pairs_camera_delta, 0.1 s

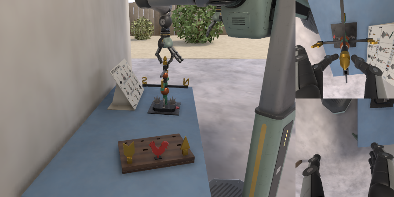R 492 -450 1553, 3 93 36, -99 -3 15, 126, tips 0 -75 145, 23 74 147, 0 74 147, -23 74 147. L 108 -232 1383, 2 93 37, -94 -11 32, 32, tips 0 26 145, 23 -100 132, 0 -24 147, -23 -103 129. Base. Camera 609, -2 -93 -36

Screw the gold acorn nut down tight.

R: position x=+0 y=+0 z=+0 ring ring_x=+0 ring_y=+0 ring_z=+0 | L: position x=+0 y=+0 z=+0 grip=-11 thumb thumb_x=+0 thumb_y=-6 thumb_z=+0 index index_x=+0 index_y=-2 index_z=-2 middle middle_x=+0 middle_y=+6 middle_z=+0 ring ring_x=+0 ring_y=+0 ring_z=+1 | base forward=+0 left=+0 turn_left=+0.0
